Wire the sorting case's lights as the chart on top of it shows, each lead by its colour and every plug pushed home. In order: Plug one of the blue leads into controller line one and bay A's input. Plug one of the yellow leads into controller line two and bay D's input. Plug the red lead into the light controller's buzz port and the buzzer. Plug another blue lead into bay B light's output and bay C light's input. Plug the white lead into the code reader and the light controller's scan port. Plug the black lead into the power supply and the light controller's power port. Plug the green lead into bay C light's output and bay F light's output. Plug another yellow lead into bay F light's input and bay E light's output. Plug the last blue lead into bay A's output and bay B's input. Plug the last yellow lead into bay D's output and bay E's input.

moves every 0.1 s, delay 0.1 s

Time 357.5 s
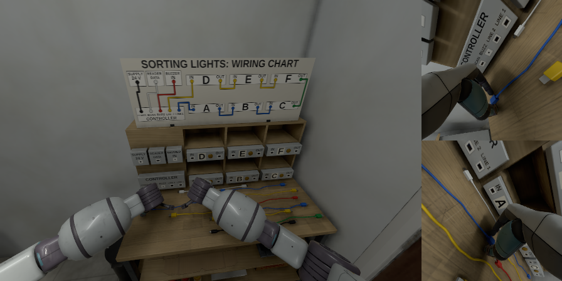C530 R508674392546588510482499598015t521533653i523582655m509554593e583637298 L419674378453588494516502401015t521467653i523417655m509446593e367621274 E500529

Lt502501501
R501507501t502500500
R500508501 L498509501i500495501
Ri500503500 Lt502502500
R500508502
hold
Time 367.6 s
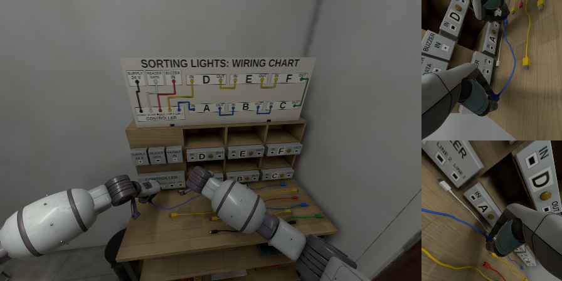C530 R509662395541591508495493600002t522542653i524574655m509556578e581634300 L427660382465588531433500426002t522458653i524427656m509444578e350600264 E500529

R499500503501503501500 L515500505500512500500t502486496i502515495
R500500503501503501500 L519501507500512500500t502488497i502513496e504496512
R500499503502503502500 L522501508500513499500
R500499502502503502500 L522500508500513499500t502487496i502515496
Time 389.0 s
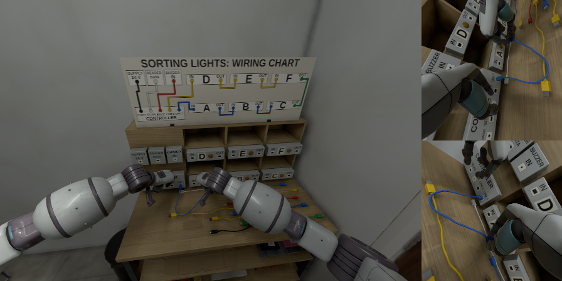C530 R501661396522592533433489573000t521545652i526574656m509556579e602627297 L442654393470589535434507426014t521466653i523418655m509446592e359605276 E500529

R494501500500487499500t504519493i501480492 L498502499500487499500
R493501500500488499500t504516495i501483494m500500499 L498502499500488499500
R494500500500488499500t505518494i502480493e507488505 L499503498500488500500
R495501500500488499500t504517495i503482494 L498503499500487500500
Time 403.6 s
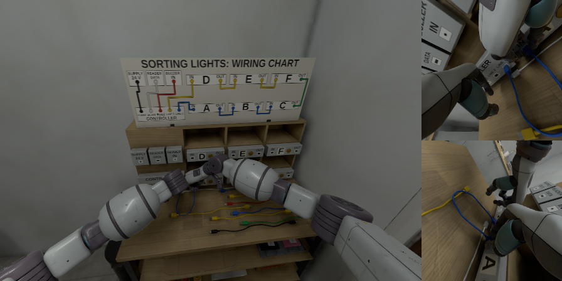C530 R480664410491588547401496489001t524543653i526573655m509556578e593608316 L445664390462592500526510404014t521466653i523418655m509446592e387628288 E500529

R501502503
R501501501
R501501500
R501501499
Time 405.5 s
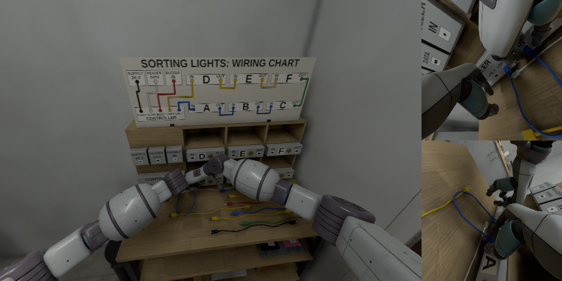C530 R480664409492588547401496489015t522534653i524583655m509555584e594608315 L445664390462592499526510404014t521466653i523418655m509446592e387628287 E500529

Rm499500506
Rm500500503
Rm500500502
Rm500500502
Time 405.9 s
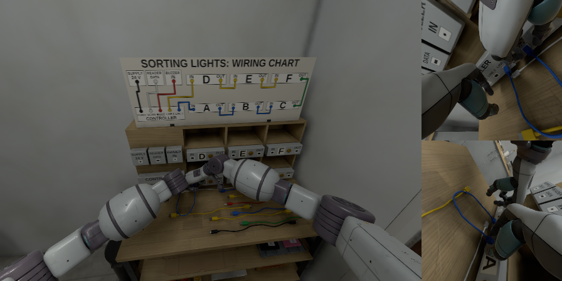C530 R480664408492588547401496489015t522533653i523583654m508555591e594608315 L445664390462592499526510404014t521466653i523418655m509446592e387628287 E500529

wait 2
R500498499m500500501 L499500500
R500496498 L497500500
R501491497 L494500499
R500488495 L492500499
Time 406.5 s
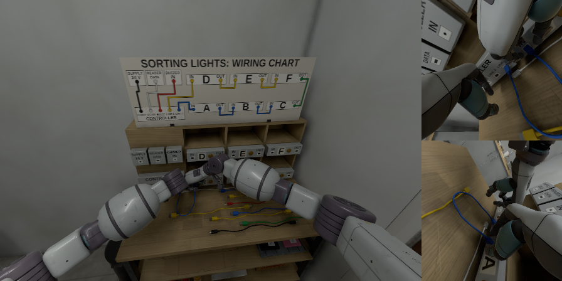C530 R481663408492588547401496489015t522533653i523583654m508555593e595607315 L443664390462592499526510404014t521466653i523418655m509446592e386627286 E500529

R498486494 L490500499
R495488493 L489500499
R490493495 L488500498e490495496
R483498497499500499500 L488499498
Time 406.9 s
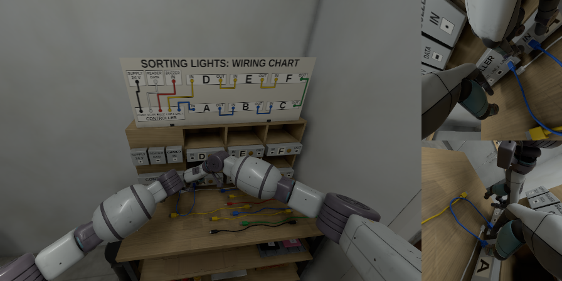C530 R478658405491588547401496489015t522533653i523583654m508555593e596606315 L439664389461592499526510404014t521466653i523418655m509446592e383626285 E500529

R480500498 L488499499
R479500498500500498500 L489500500
R479501498 L489501500
R478500497e484497507 L489501499
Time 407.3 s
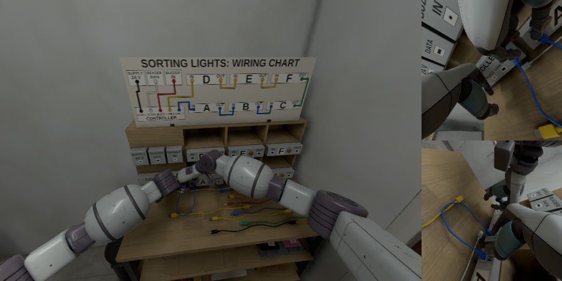C530 R470658404493588546401498489015t522533653i523583654m508555593e589606318 L434664389462592499526510404014t521466653i523418655m509446592e380625283 E500529

R480501497500500499500 L489500498
R480501497 L490500498
R485506500 L489500499
R491511503 L489500499
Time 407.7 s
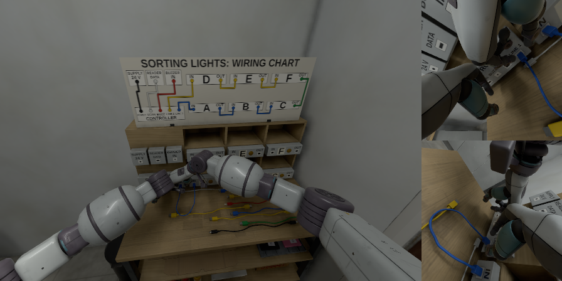C530 R462658403494588546401499489015t522533653i523583654m508555593e584605320 L430664388461592499526510404014t521466653i523418655m509446592e377624281 E500529

R497514505 L490500499
R499513506 L492500499
R499510504 L494500499
R500506502 L496500499
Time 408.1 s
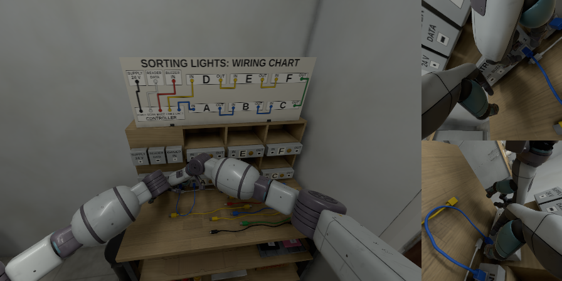C530 R461664406494588546401499489015t522533653i523583654m508555593e580607320 L426664388462592499526510404014t521466653i523418655m509446592e374623279 E500529

R500503501
R501501501500500499500
hold
hold
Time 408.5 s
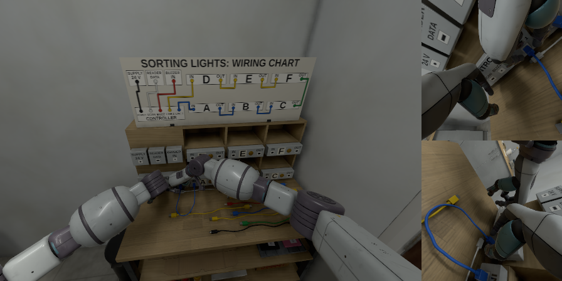C530 R461665406495588546401500489015t522533653i523583654m508555593e579607320 L425664388462592499526510404014t521466653i523418655m509446592e374623278 E500529

Rt500501500
Rt499504500i500496500
hold
Rt500504500
Rt500504500i500496500
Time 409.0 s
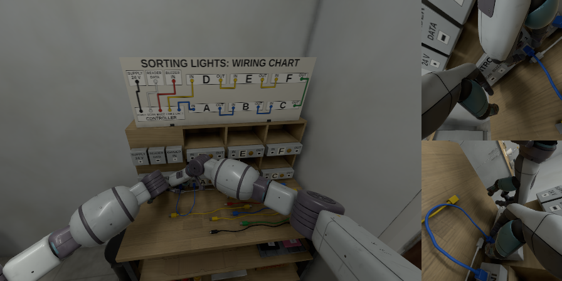C530 R461665406495589546401500489009t521537653i523579655m508555593e579607320 L425664388462592499526510404014t521466653i523418655m509446592e374623278 E500529

Rt500504500i500496500
Rt500504500i500496500
Rt500504500i500496500
Rt500499500i500496500
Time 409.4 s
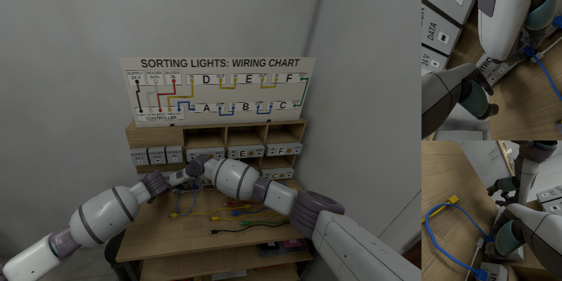C530 R461665406495589546401500489004t521541653i524576655m508555593e579607320 L425664388462592499526510404014t521466653i523418655m509446592e374623278 E500529

Rt501504499i501496499
Rt502516495i503485495m500499497
Rt503528490i505475490m500499496
Rt503531488i505472488
Ri504471487m500500496
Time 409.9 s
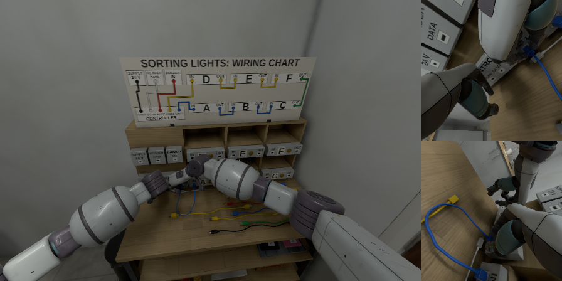C530 R461665406495588546401500489000t522543653i526573655m509554590e579607320 L425664388462592499526510404014t521466653i523418655m509446592e374623278 E500529

R499500499m500500496
Rt505530488m500500496
Rm500500496
hold
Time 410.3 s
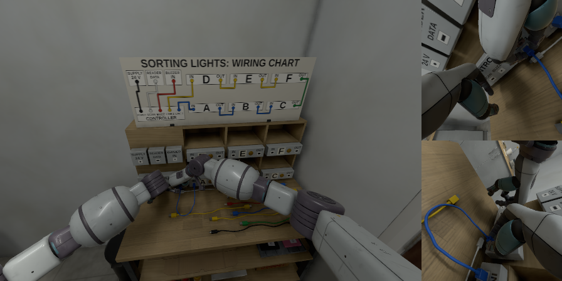C530 R461665406495589546401500489000t521543653i524573654m509554585e579607320 L425664388462592499526510404014t521466653i523418655m509446592e374623278 E500529

Rm500500496
hold
R499500501m500501497
R499500502
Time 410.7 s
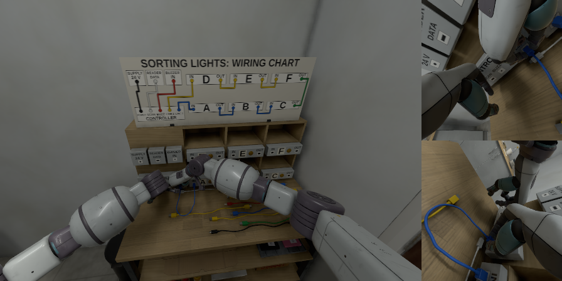C530 R461665406495589546401500489000t521543653i524573654m509554581e579607320 L425664388462592499526510404014t521466653i523418655m509446592e374623278 E500529

R499500503
R499500504
R499501505
R499501506
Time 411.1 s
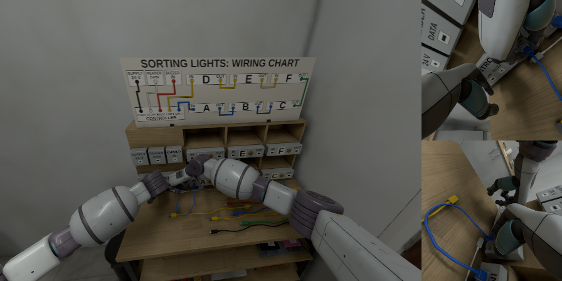C530 R461665407495589546401500489000t522543653i524573654m509555580e578607320 L425664388461592500526510404014t521466653i523418655m509446592e374623279 E500529

R499501506
R499501507
R500502507
R500502507
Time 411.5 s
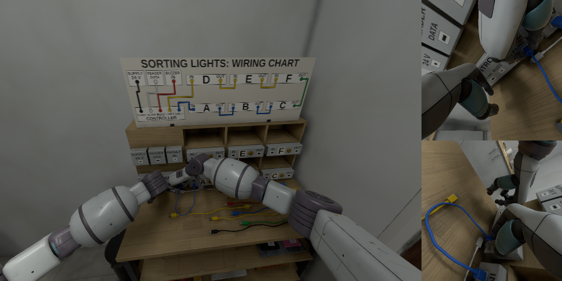C530 R460665407495589546401500489000t523543653i524573654m509555580e577607321 L425664388461592500526510404014t521466653i523418655m509446592e374623279 E500529

hold
R499503508 L499501502
hold
hold
hold
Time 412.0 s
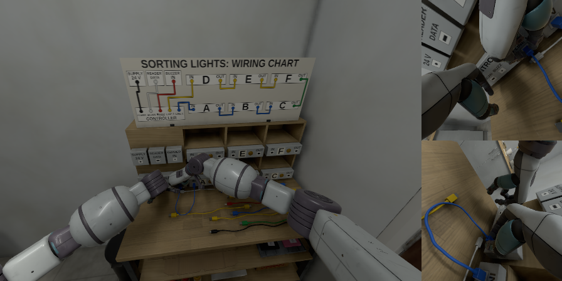C530 R460665408495589546401500489000t524543653i524572654m509555580e577607321 L425663388461592500526510404014t521466653i523418655m509446592e373623279 E500529

R500503506
R500503505
R500502503
R500502502
R500501500 L500501501
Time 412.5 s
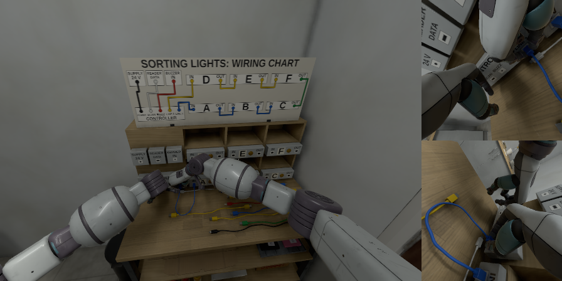C530 R461665407495589546401500489000t523543653i524573654m509555580e578607320 L425664388462592500526510404014t521466653i523418655m509446592e374623279 E500529

R500500499
R500500498
hold
R500499498
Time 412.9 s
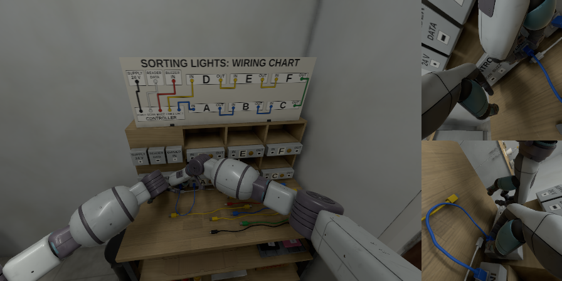C530 R461665406495589546401500489000t522543653i524573654m509555580e578607320 L425664388462592499526510404014t521466653i523418655m509446592e374623278 E500529

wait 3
Rt502515495i502485495
Rt500499500i500499500
Ri500501500
hold
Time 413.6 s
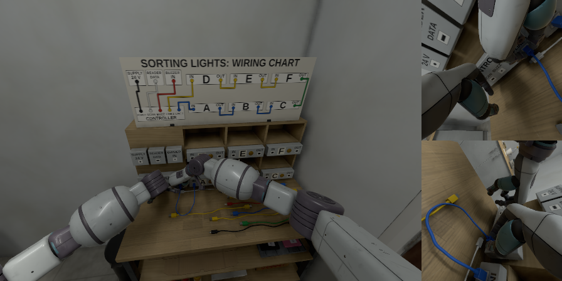C530 R461665406495588546401500489003t521541653i524574655m509555580e579607320 L425664388462592499526510404014t521466653i523418655m509446592e374623278 E500529

R500500499t501500500i500501500
hold
Rt500496499i499504499m500500501
Rt500492499i499508499m500499506
Rt500493500i499507500m500499505
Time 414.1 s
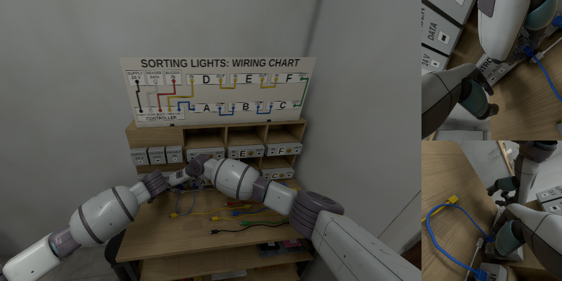C530 R461665406495589546401500489007t521539653i524577654m509555580e579607320 L425664388462592499526510404014t521466653i523418655m509446592e374623278 E500529

Rt500496501i499504501m500497506
Rt500500501m500498505
hold
Ri500499500m500500503
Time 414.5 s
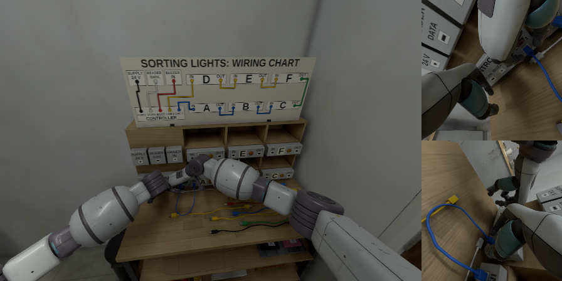C530 R461665406495589546401500489014t521533653i523583655m509552588e579607320 L425664388462592499526510404014t521466653i523418655m509446592e374623278 E500529

Rm500501502
Rm500501502
R500497499m500501502 L500499499
R501493497m500501502 L500496497
R502486494m500501502 L501491493
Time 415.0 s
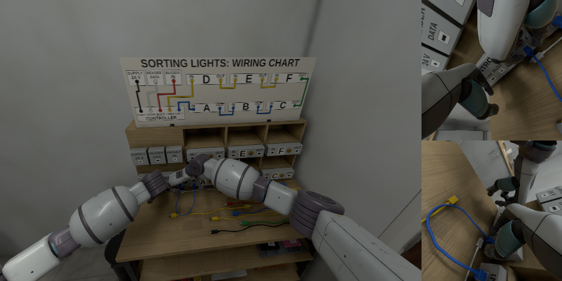C530 R461664405495588546401500489013t521534653i523582655m509553592e579607320 L425663387462592499526510404014t521466653i523418655m509446592e373623278 E500529

R505479490500501500500 L502486490e494493499
R511477488500504500500 L502483488
R519481488500507500500 L502481487
R525487488500509500500e529496494 L503483486
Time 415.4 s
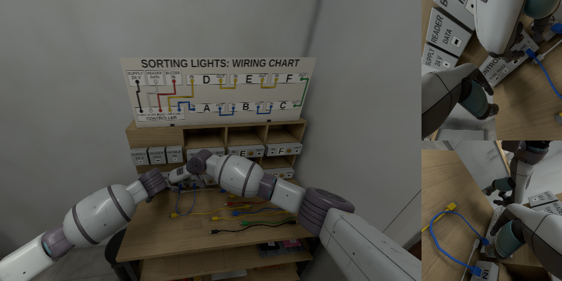C530 R466655401498588547400500495014t521534653i523582655m509554593e587605319 L426657383462592500526511404014t521466653i523418655m509446592e371621277 E500529

R527488489500510500500 L506483488
R527487489500510500500 L509482490
R526488488500509500500 L511484491
R521490489500508500500 L510486492
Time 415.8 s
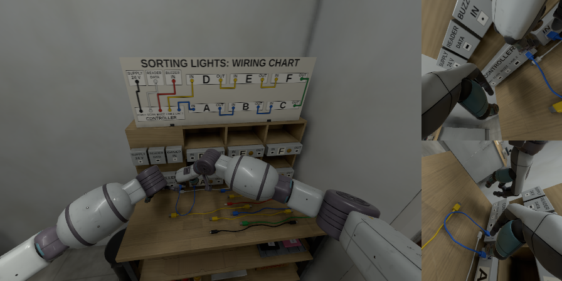C530 R477650396504588547400500509014t521534653i523582655m509554593e599604315 L429649378462592500526511404014t521466653i523418655m509446592e370620278 E500529

R516493492499506500500 L508491493
R510495496499504500500 L504495496
hold
R500500500
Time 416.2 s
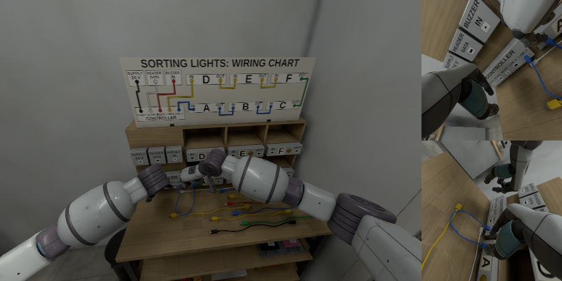C530 R482647394507588546401499515014t521534653i523582655m509554593e603604313 L431646376462592500526510404014t521466653i523418655m509446592e371620279 E500529

L500500501
hold
hold
hold
L500499500
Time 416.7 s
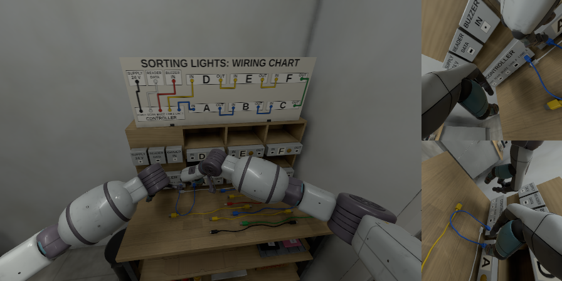C530 R482647394507588546401500515014t521534653i523582655m509554593e603604313 L431646376462592499526510404014t521466653i523418655m509446592e371620279 E500529

hold
hold
hold
Re498505498
Re494518493
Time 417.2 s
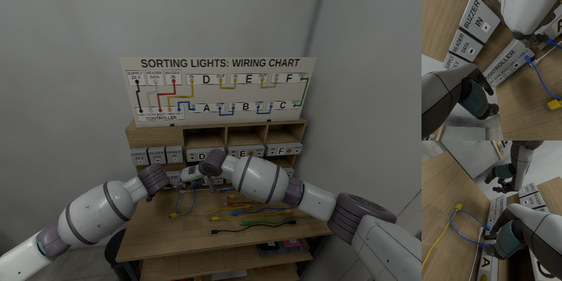C530 R482647394507588546401500515014t521534653i523582655m509554593e603605313 L431646376462592499526510404014t521466653i523418655m509446592e371620279 E500529

Re490529489
Re487533487
Re485532486
Re482531486
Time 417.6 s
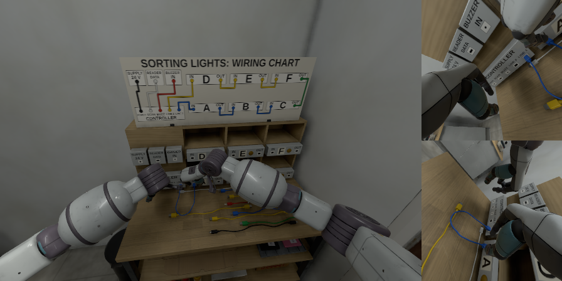C530 R482647394506589546401499515014t521534653i523582655m509554593e598617308 L432646376462592499526510404014t521466653i523418655m509446592e371620279 E500529

Re481531485
Re479530485
Re477528485
Re478525487
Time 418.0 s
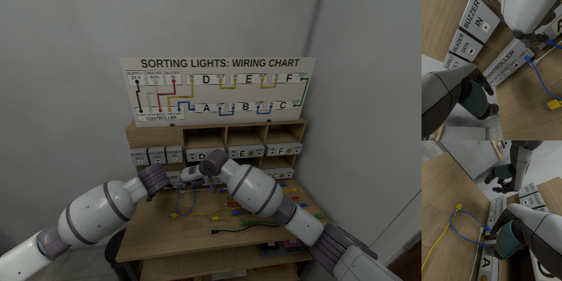C530 R482647394506589546401499515014t521534653i523582655m509554593e592627303 L431646376462592499526510404014t521466653i523418655m509446592e371620279 E500529

hold
hold
hold
hold
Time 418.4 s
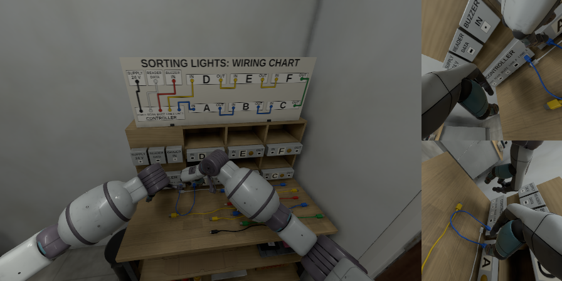C530 R482647394507588546401499515014t521534653i523582655m509554593e586633300 L432646376462592500526510404014t521466653i523418655m509446592e371620279 E500529

hold
R502500500 L502500500
R505500500500501500500 L504500501
R510501500500503500500 L508501502499500500500
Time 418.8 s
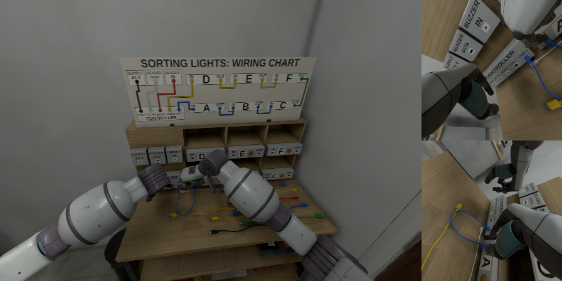C530 R483647394507588546401500515014t521534653i523582655m509554593e587633299 L432646376462592499526510404014t521466653i523418655m509446592e372620279 E500529

R515501501500504500500 L511501503499501501500
R521500501500505500500 L515502503e509501510
R527501501500507500500 L518502503499501501500
R531502502500508500500 L522503503498502501500
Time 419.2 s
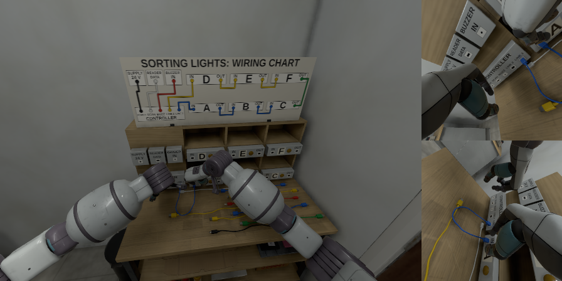C530 R490648394510588546402500522014t521534653i523582655m509554593e592634296 L437647377461592499525509404014t521466653i523418655m509446592e376621283 E500529

R535502502500509500500 L526502505
R539501502500511500500 L529501505499502501500
R541501501500511500500 L531502505498502501500
R542502501500511499500 L532503506498502501500
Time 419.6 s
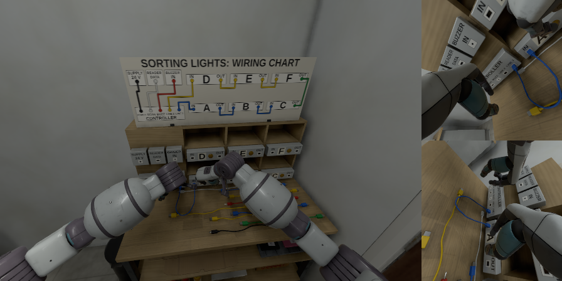C530 R505648394516589544407499536014t521534653i523582655m509554593e601635291 L448648378460591498522507403014t521466653i523418655m509446592e385623290 E500529

R542501503500512499500e517503484 L532503506499502501500e525502517
R542501503500512500500 L532502505499503501500
R540501503500511500500 L531501505498503501500
R541501502500511499500 L532502505498502501500
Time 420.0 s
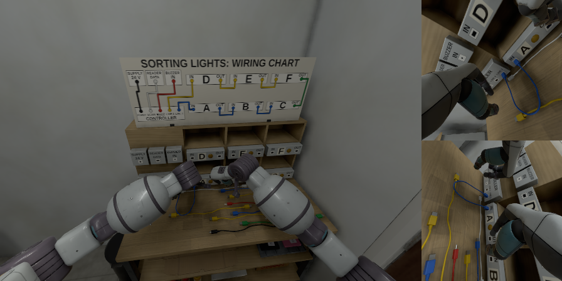C530 R524649395523589540414499551014t521534653i523582655m509554593e608636284 L462649381458591497518505402014t521466653i523418655m509446592e396625297 E500529

R542501502500512499500 L533502505499502501500
R543502503500512500500 L532503505499502501500e525500515
R542503503500511500500 L531503505498502501500
R542502503500511499500 L530502506498502501500
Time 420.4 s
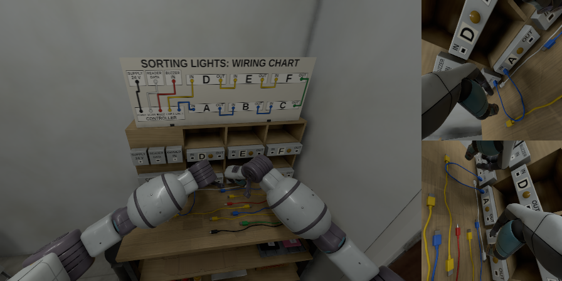C530 R542650396529589536424500565014t521534653i523582655m509554593e616636278 L475650383456590496516503401014t521466653i523418655m509446592e407625303 E500529

R542501503500511499500 L531502506499503501500
R542503503500512500500 L530503505499503501500
R539503502500511500500 L528502505499502501500
R525502501500507499500 L517501503
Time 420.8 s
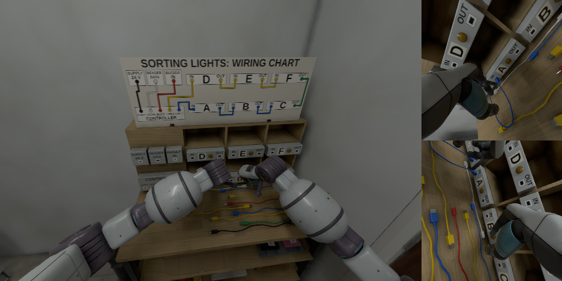C530 R560650397535589530435500576014t521534653i523582655m509554593e622635273 L488651385455589495512501401014t521466653i523418655m509446592e419625307 E500529

L506501501
hold
hold
hold
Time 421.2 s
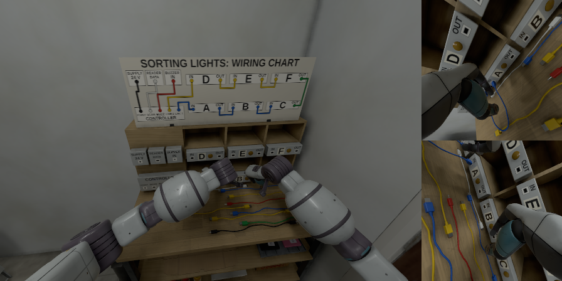C530 R564651397537588528439500579014t521534653i523582655m509554593e622635273 L491651386454589495512501401014t521466653i523418655m509446592e420625308 E500529

R501500500
hold
R501500500
hold
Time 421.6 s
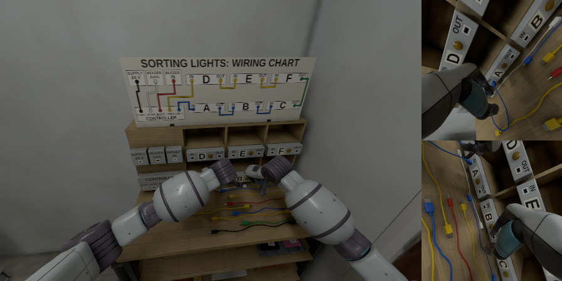C530 R564651397537588529439500579014t521534653i523582655m509554593e622635273 L491651386454589495512501401014t521466653i523418655m509446592e420625308 E500529

hold
hold
hold
R518501502500505500500 L514501502499501501500e511496506
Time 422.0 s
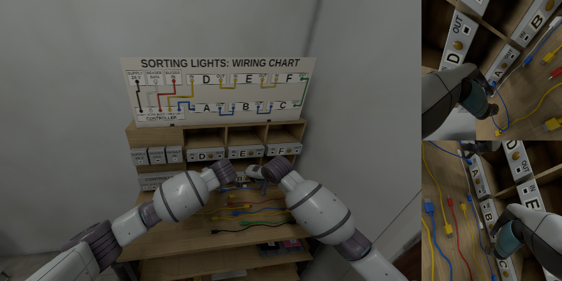C530 R564651397537588529439500579014t521534653i523582655m509554593e622635273 L491651386454589495512501401014t521466653i523418655m509446592e420625308 E500529

R535501503500509500500 L527503505498502501500
R545502504500511500500 L533506508
R545503504500511500500 L531509510
R543501503500512500500 L529511510
